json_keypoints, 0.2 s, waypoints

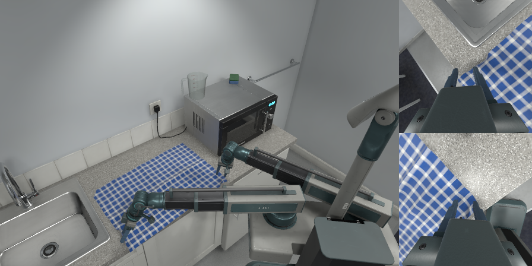R 379 442 951, 17 16 -97, -3 -99 -17, 36. L -75 867 969, -19 41 -89, 97 19 -12, 37. Camera -704 448 2107, 78 9 -62, 12 -99 0
{"right": {"points": [358.5, 423.1, 1067.9, 380.0, 470.2, 956.0, 378.5, 414.7, 946.5]}, "left": {"points": [-52.3, 817.9, 1076.4, -47.6, 872.1, 965.8, -102.7, 861.2, 972.5]}}

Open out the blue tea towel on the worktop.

{"right": {"points": [359.6, 424.0, 1067.5, 381.3, 468.9, 954.8, 375.8, 413.6, 945.8]}, "left": {"points": [-56.0, 819.9, 1074.5, -49.8, 871.2, 962.5, -104.5, 857.7, 967.6]}}
